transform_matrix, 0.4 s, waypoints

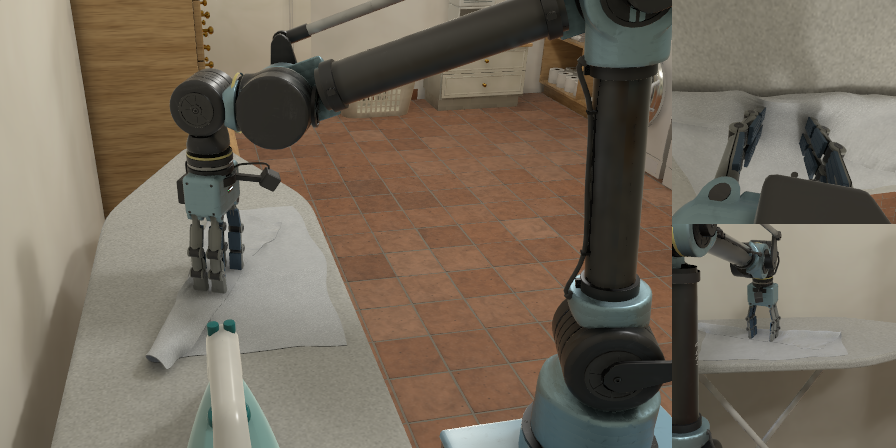R 447 534 901, 0 0 -100, 91 -41 0, 60. Camera -471 543 1409, 88 -18 -44, -20 -98 0
matrix: 0.411 0.911 -0.003 0.447 0.911 -0.411 0.001 0.534 0.000 -0.003 -1.000 0.901; gripper: 0.060

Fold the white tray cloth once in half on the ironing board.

matrix: 0.299 0.954 -0.002 0.454 0.954 -0.299 -0.003 0.502 -0.004 -0.001 -1.000 0.900
